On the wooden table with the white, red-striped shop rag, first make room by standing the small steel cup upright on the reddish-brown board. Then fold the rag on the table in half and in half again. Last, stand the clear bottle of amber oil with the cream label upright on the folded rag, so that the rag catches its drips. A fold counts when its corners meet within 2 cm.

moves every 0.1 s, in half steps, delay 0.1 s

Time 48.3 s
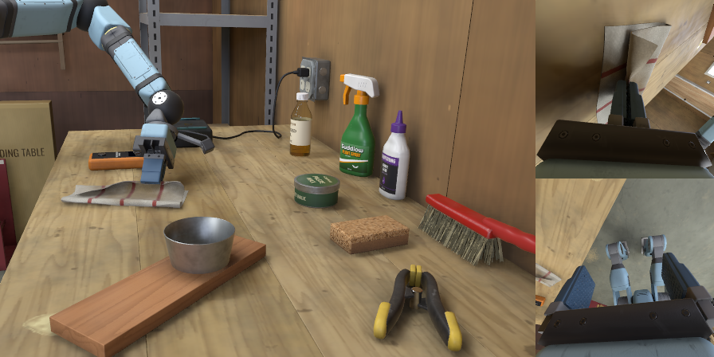C518 R407533382500600500450500413094e347499303 L445581491494571430495429429003e389499588

hold
hold
hold
hold
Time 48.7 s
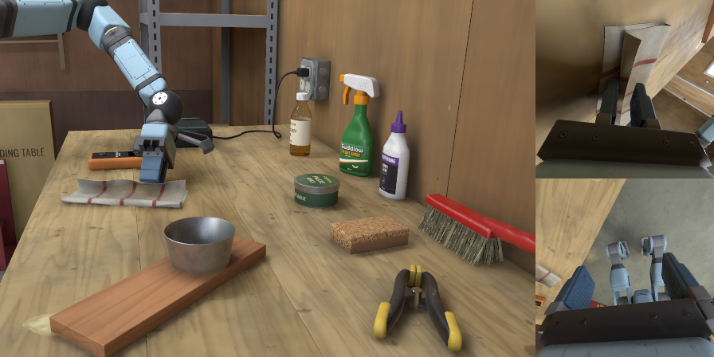C518 R407533382500600500450500413094e347499303 L445582491494570429494429430021e389499588

hold
hold
hold
L499484516
L499468531502504499500
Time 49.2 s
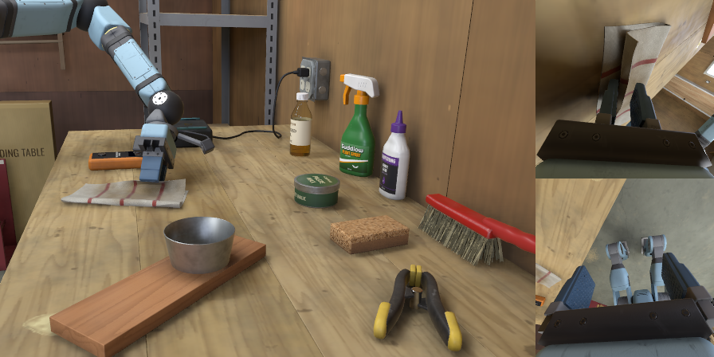C518 R407533382500600500450500413094e347499303 L445581491494570429494429430021e389499588

L494464527510524488500e478486510
L485470514519548479503
L482470505525564472500
L481468500526572468504
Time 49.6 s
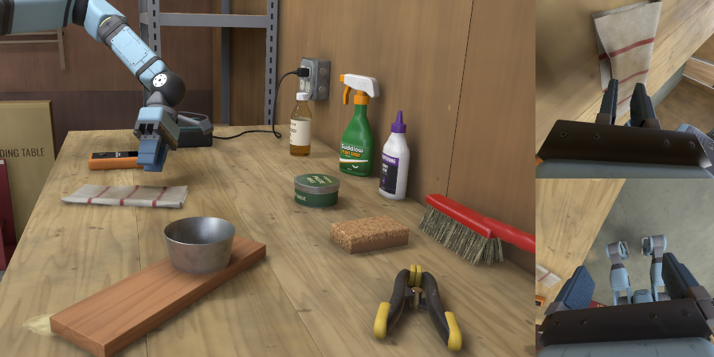C518 R407533382500600500450500413094e347499302 L443574496486578439469438428021e385496590

L479466500528574469500
L479466500529574467500
L480466498529574467500
L482466499529574467503
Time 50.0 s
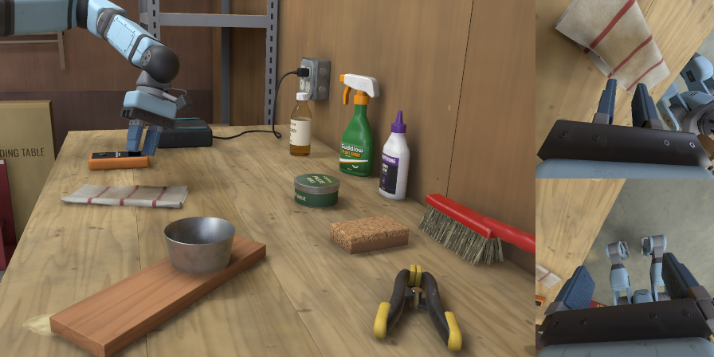C518 R407533382500600500450500413094e347499303 L438566496481593468420467450025e388498589

L484466499528574469500
L486468498526570470500
L489474496522554475500
L492482498515536484500
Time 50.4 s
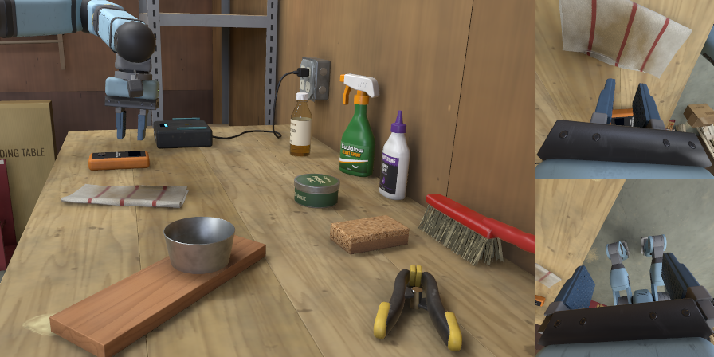C518 R407533382500600500450500413094e347499303 L435559496495600495400494496028e391501587

L496490499507520492500
hold
hold
hold
L482518490
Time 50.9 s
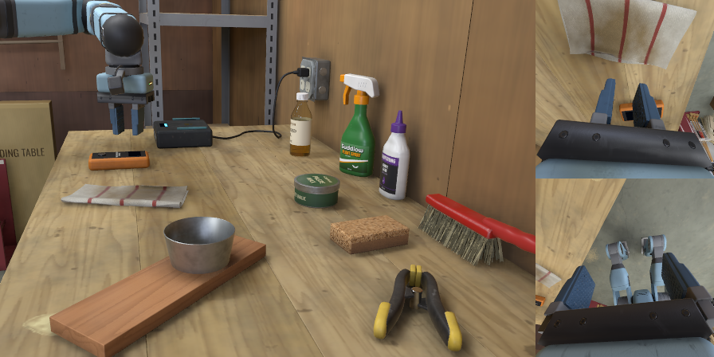C518 R407533382500600500450500413094e347499303 L434557496500600500400500509028e392502586

L461536478501500498500
L441552467500500494500
L428566461500500494500
L423570459500500494500
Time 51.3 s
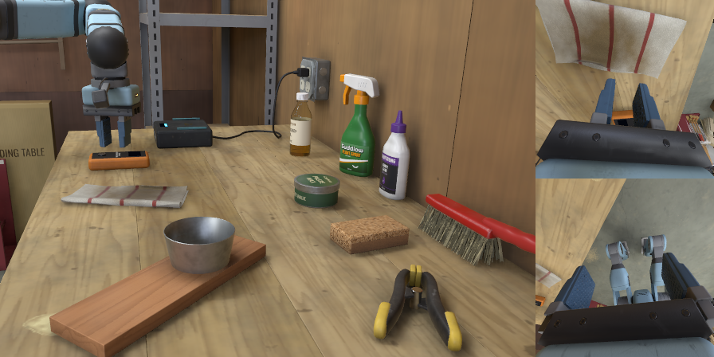C518 R407533382500600500450500413094e347499303 L426564492502600500400502508028e394503585

L428568461498500493500
L450558472
L472548483
L485542493500500500500
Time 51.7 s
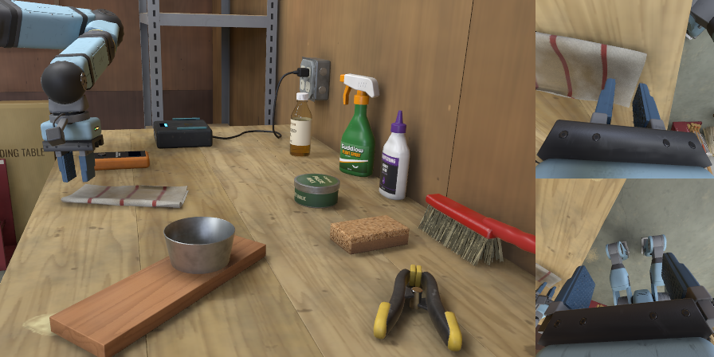C518 R407533382500600500450500413094e347499303 L412579484507600499401507508028e399512582

L494536498
L498520499
L500506500
hold
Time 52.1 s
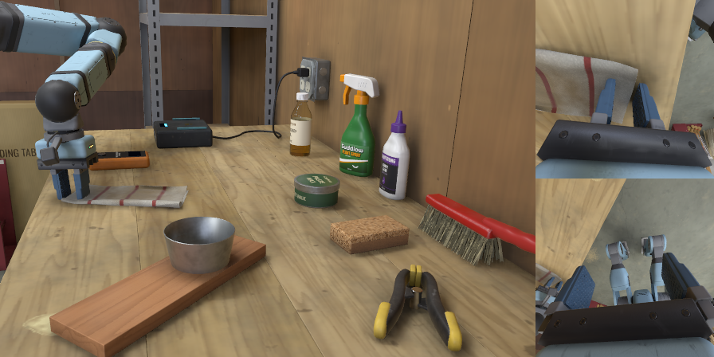C518 R407533382500600500450500413094e347499303 L410586483507600499401507508027e401516580

hold
L504504499500500500494
L506504500500500500487
L511504499
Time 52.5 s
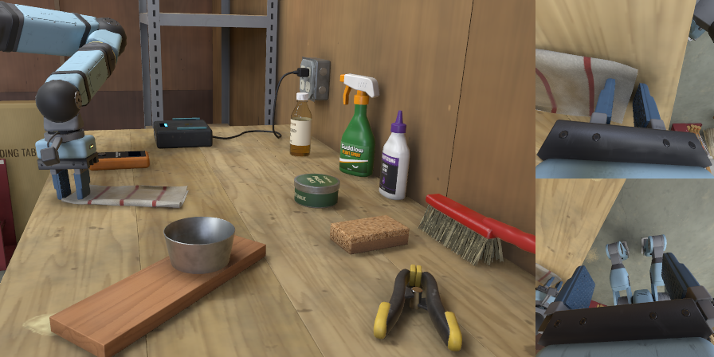C518 R407533382500600500450500413094e347499303 L410586483506600499401506508025e401516580

L511504499500500500492
L510504501
L508504500
L510504501
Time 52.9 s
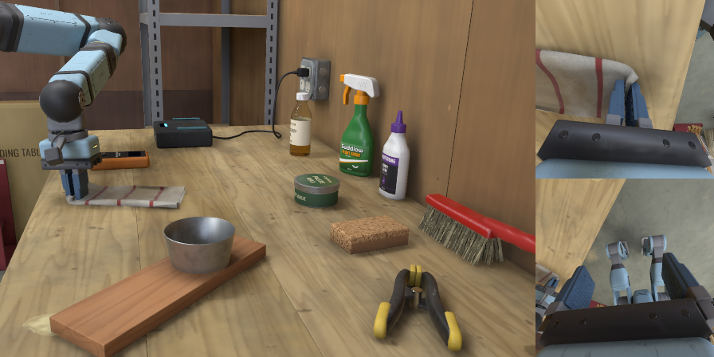C518 R407533382500600500450500413094e347499303 L412586482507600499401507509007e401516580

L510504501
hold
hold
hold
L504498501502500513500
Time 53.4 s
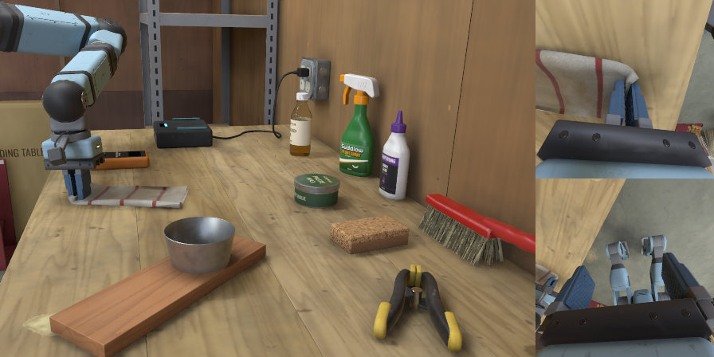C518 R407533382500600500450500413094e347499303 L413586482507600499401507508007e401516580

L506492500503500530500e511500493
L511482499504498547500e519500487
L517474499505498560500e523514480
L530470497505500566495e530532470
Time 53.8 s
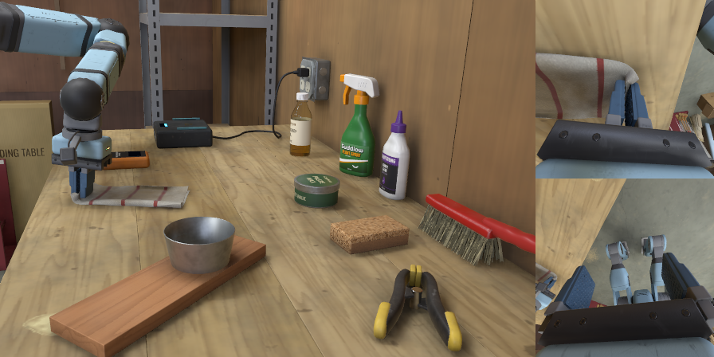C518 R407533382500600500450500413094e347499303 L414584482486599502401485508006e404516578

L547470496504500562500e537536461
L564478495502500542500e535532461
L575488494502500521500e532524464
L580496493e530522463
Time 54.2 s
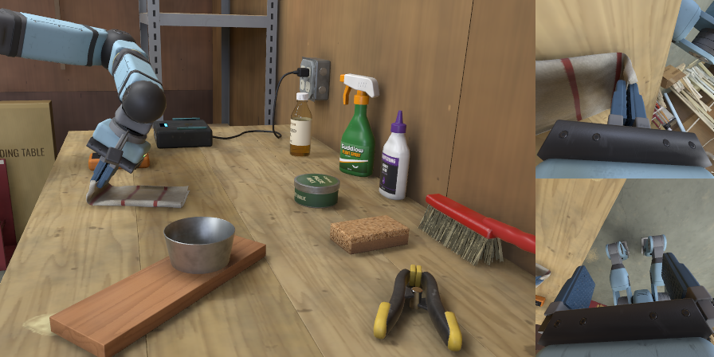C518 R407533382500600500450500413094e347499303 L424578482446584504416446507003e411523571

L584500492
L581504494
L575508494
L564510495
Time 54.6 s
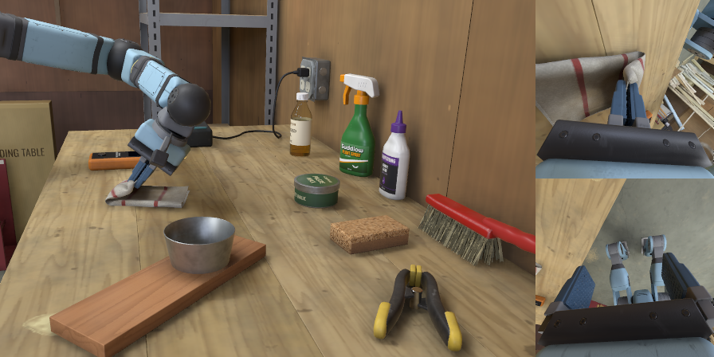C518 R407533382500600500450500413094e347499303 L442577480442582504419442506003e417528563

L554512496
L547514498
L540514498
L522508496
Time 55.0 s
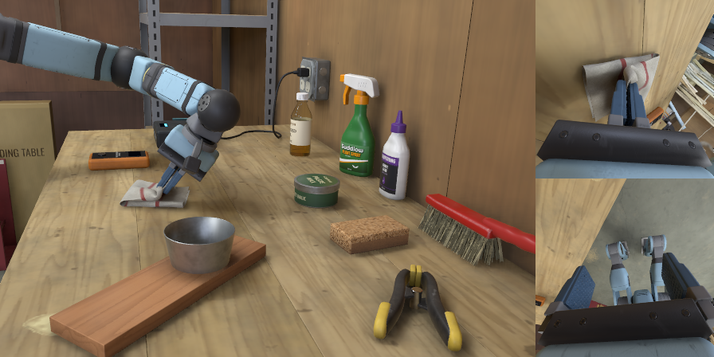C518 R407533382500600500450500413094e347499303 L455580479443582504418443506003e421532556

L506502500500502500500
hold
hold
hold
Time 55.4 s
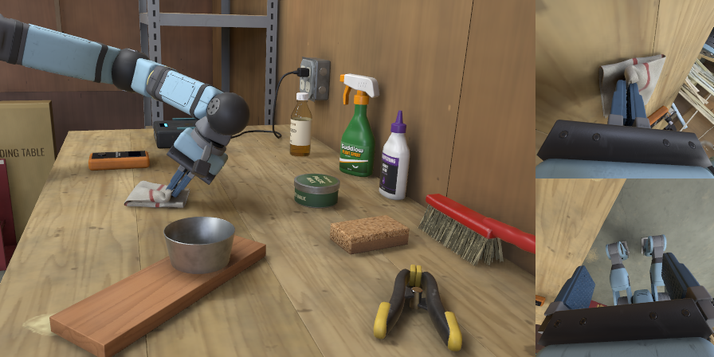C518 R407533382500600500450500413094e347499303 L458580479443582505418443507003e422532554

L500502500500500500517
hold
hold
hold
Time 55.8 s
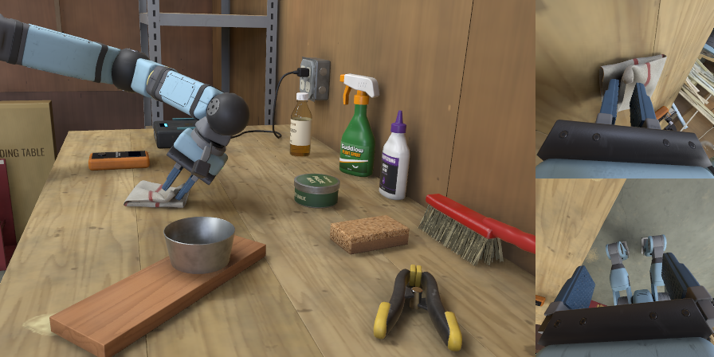C518 R407533382500600500450500413094e347499303 L458581479443582505418443507020e422532554

L502498499
L519488500
L533476502501496498511
L511464512503482482500
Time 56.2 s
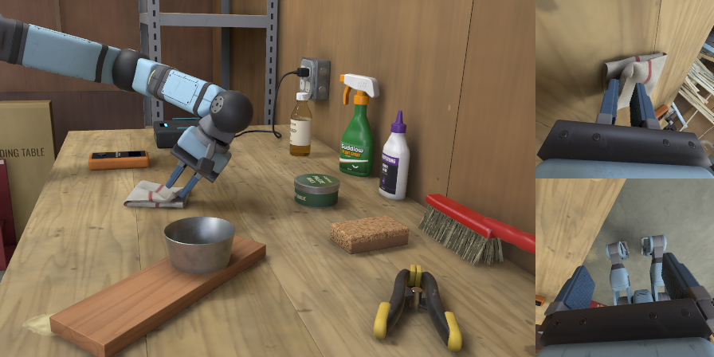C518 R407533382500600500450500413094e347499303 L461579479443582505418443507020e423532553

L478452525508468467523
L453440538511458457500
L445436542510454453512
L443436543510454453500
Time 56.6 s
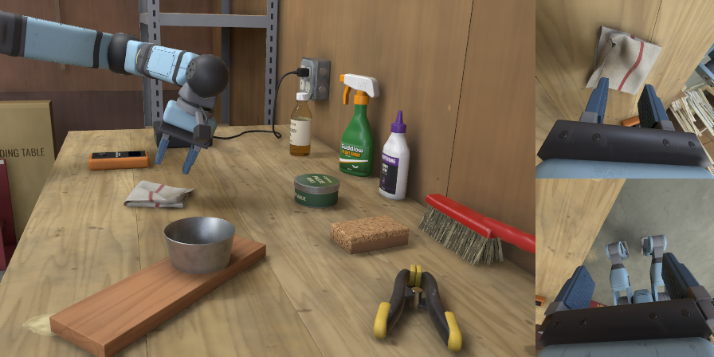C518 R407533382500600500450500413094e347499302 L455568485466594499408467481053e416524565

L443438543510456455505
L454450534507464464500
L470466524505476476500
L486484512504488489500
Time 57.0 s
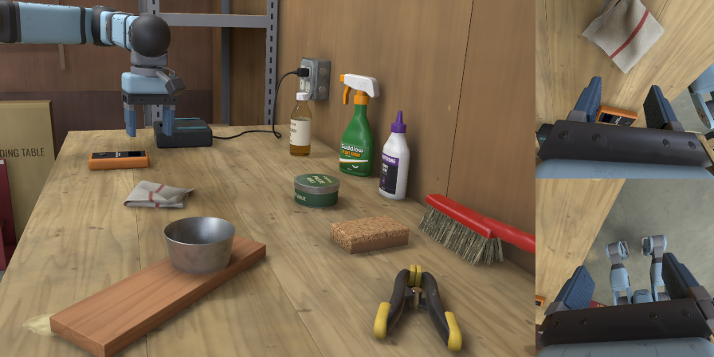C518 R407533382500600500450500413094e347499302 L444556493497600499412497452060e400509581

hold
hold
hold
L517494520500492500500
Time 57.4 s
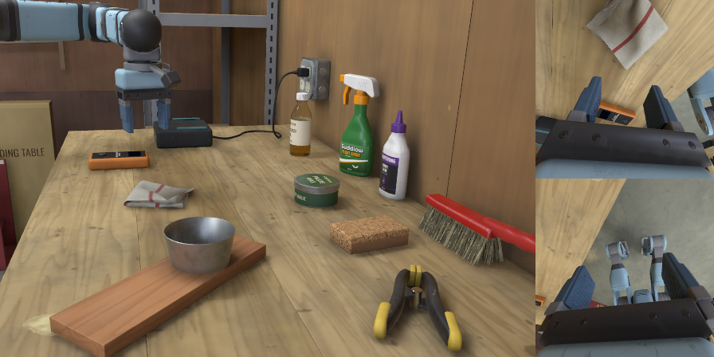C518 R407533382500600500450500413094e347499303 L443554494500600500414500449060e398506583

L536486540499482498500
L554478563497472497500
L568474577497464495500
L576474586497460495500
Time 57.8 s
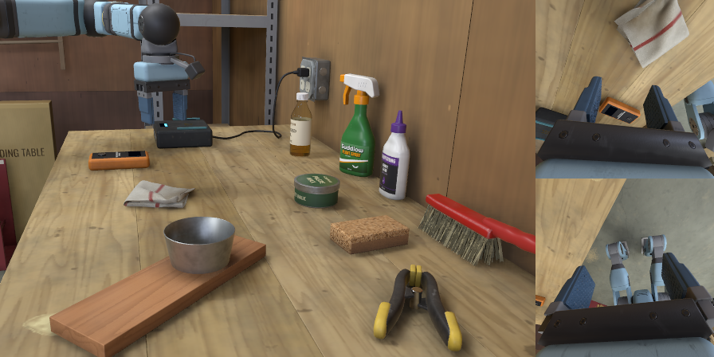C518 R407533382500600500450500413094e347499302 L453551505502600499423501436060e394503585

L578474587497460495500
L578476587498460493500
L577478589498460493500
L577480589498460493500
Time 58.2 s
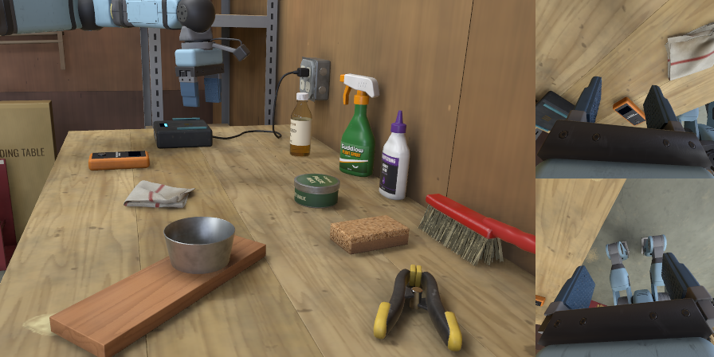C518 R407533382500600500450500413094e347499302 L470545524507600498447502415060e389499588

L578482587500460494500
L580484587500460494500
L579486589498460493500
L579488589498460493500
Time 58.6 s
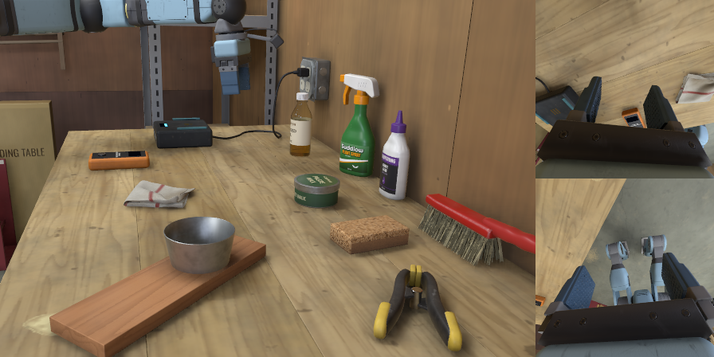C518 R407533382500600500450500413094e347499303 L487541544511599499475502403060e391500587

L579490589500460494500
L578494587500462494500
L573496581498464493500
L558496564499470496500e540520473
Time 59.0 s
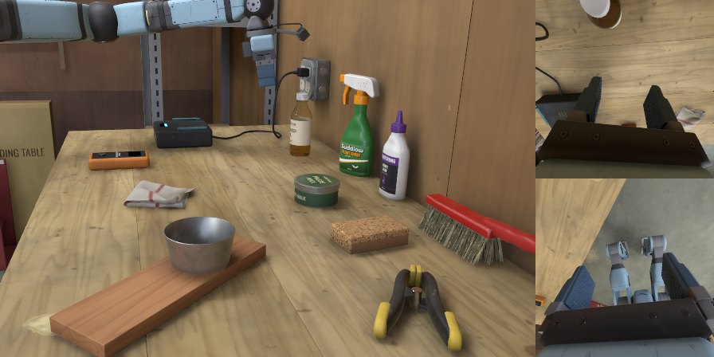C518 R407533382500600500450500413094e347499302 L504539563515599501504501400060e399506582

L541498544501480496500e530512476
L523496520501490496500e519504487
L507500504
hold
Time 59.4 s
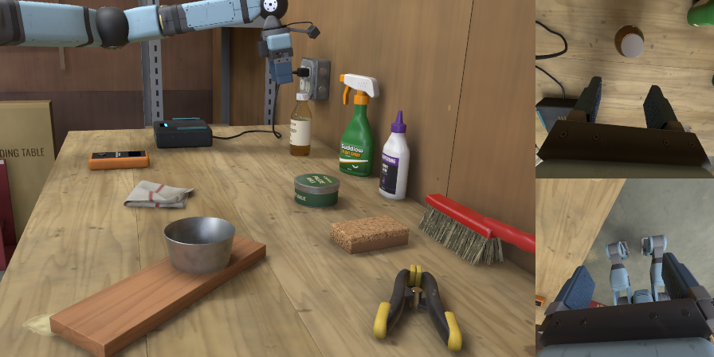C518 R407533382500600500450500413094e347499303 L512539571517599502518499402060e405509577

hold
hold
L525512501
L546524506
L558540507
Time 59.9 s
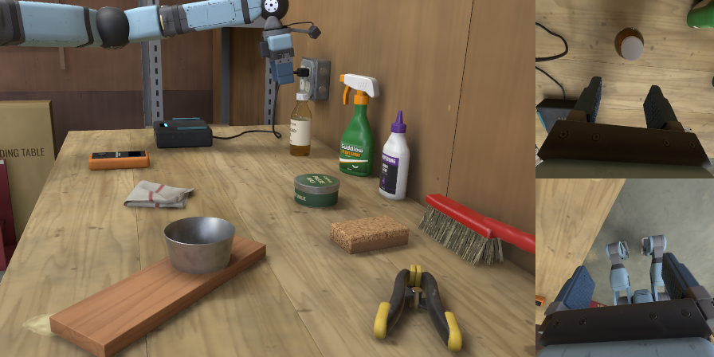C518 R407533382500600500450500413094e347499302 L514539572517598503517500402060e408510575

L556548509
L538548505
L520542502
L508524500
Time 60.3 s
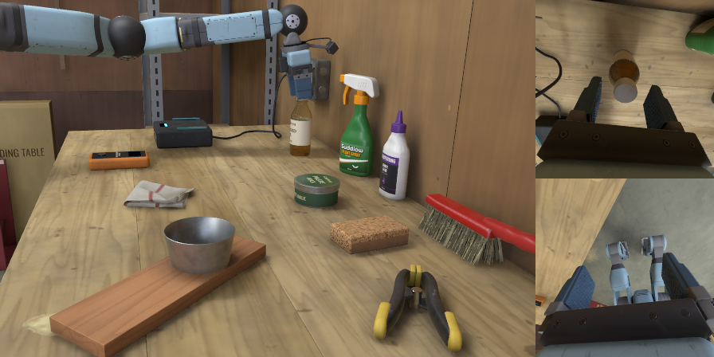C518 R407533382500600500450500413094e347499303 L525549573517599503517500402060e418515565

hold
hold
L500500500500500500460
L500500500500500500460
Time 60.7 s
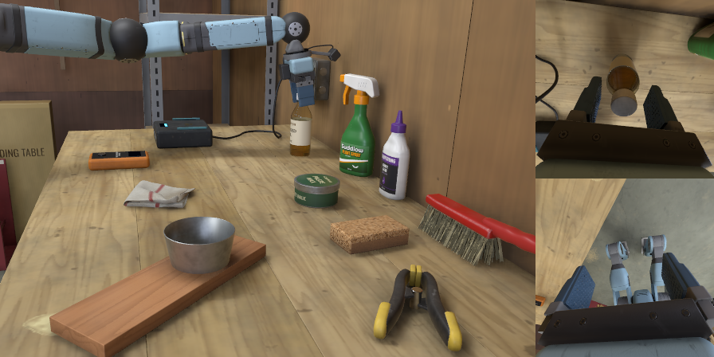C518 R407533382500600500450500413094e347499302 L526552573517598503517500402060e419516564

L500500500500500500460
L500500500500500500461
hold
L500500500
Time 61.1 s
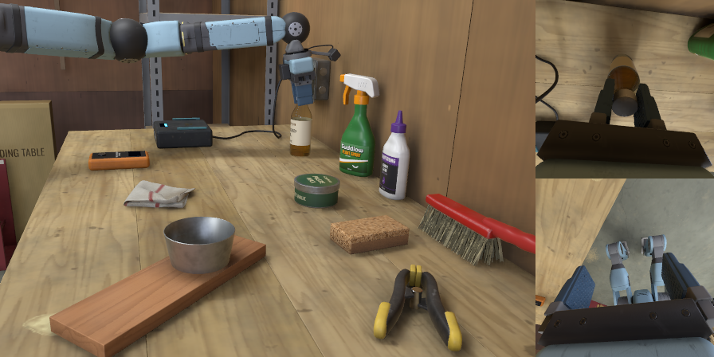C518 R407533382500600500450500413094e347499303 L526552573517598503517500402029e419516564

hold
hold
L499476498
L492454491
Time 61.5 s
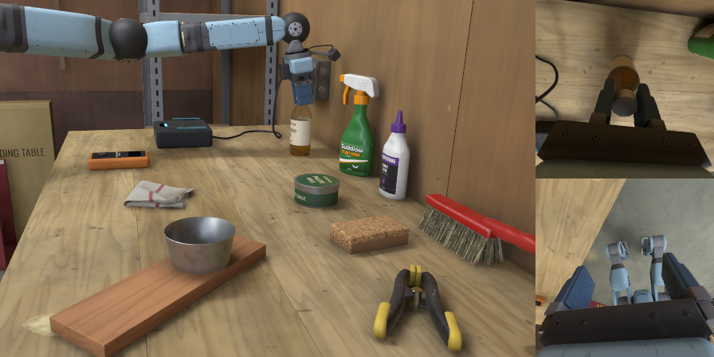C518 R407533382500600500450500413094e347499303 L526552573517598503517500402029e419516564

L471444466
L450448439
L433468419
L426488408
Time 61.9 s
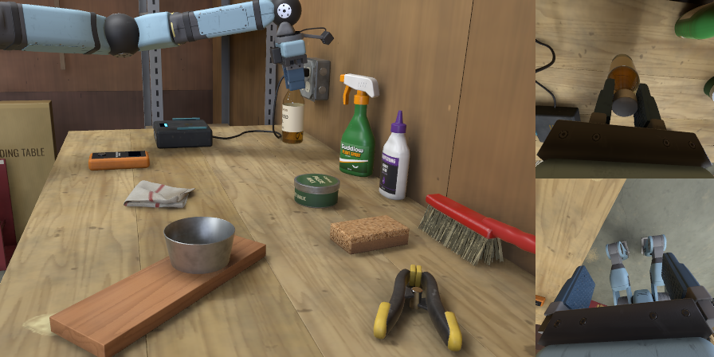C518 R407533382500600500450500413094e347499303 L518541564518598503517500402029e413513570

L423498405
L423498405
L421498403
L421498403
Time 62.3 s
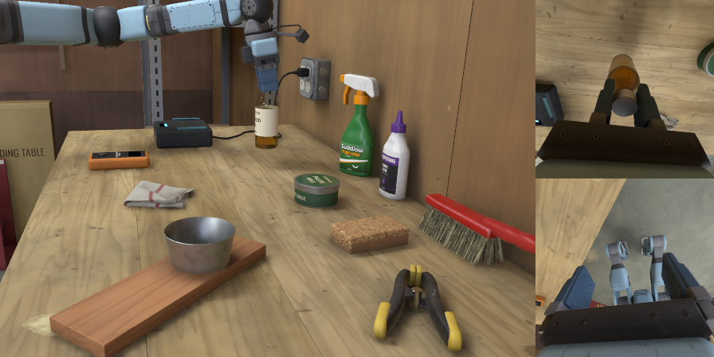C518 R407533382500600500450500413094e347499303 L501540543518598503517500402029e403509579

L423498405
L423498403
L423498403
L423496403
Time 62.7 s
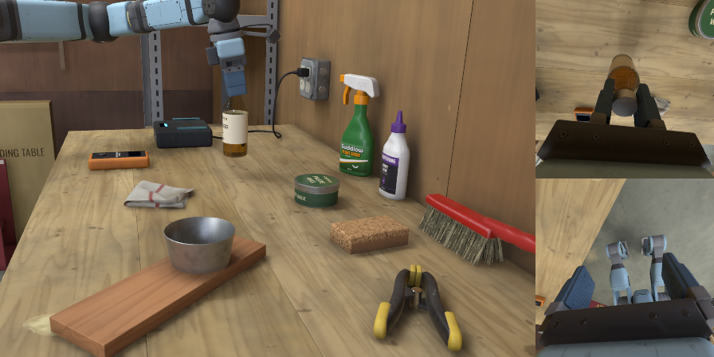C518 R407533382500600500450500413094e347499303 L484540522518598503517500402029e398506582

L423498403
L421498403
L423498403e529516480
L425500404e535518473
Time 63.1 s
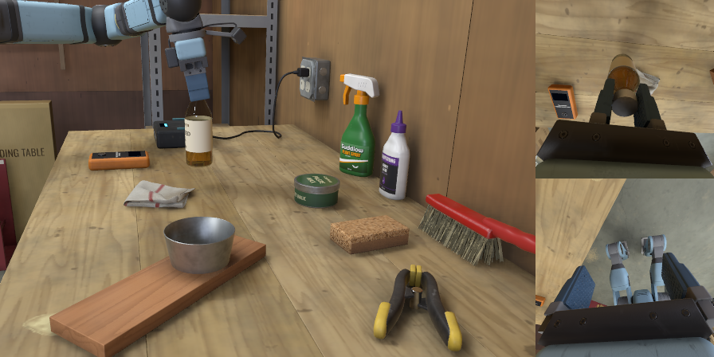C518 R407533382500600500450500413094e347499303 L467540500518598503517500402029e401508581

L430512414e537522468
L445526429e532524472
L469538459
L490542486
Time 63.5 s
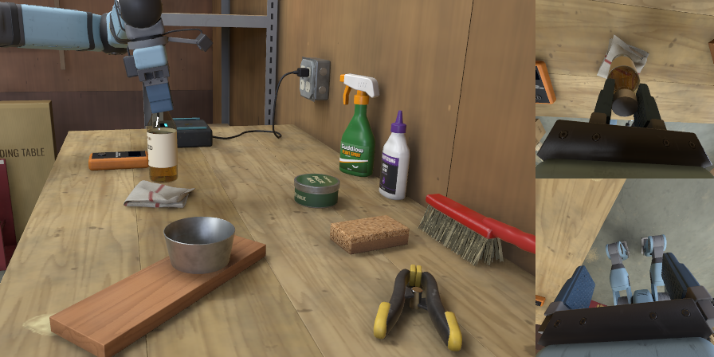C518 R407533382500600500450500413094e347499303 L453544483517598503517500402029e408513575

L498536499
L500526500
L500514500
L500502500
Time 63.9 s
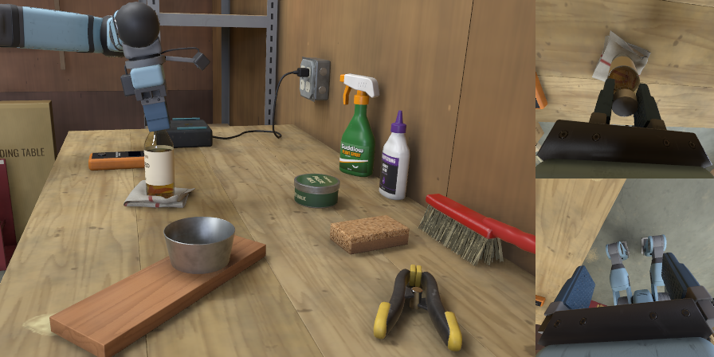C518 R407533382500600500450500413094e347499302 L452551483517598503517500402029e408514574

hold
hold
L500500500500500500531
hold
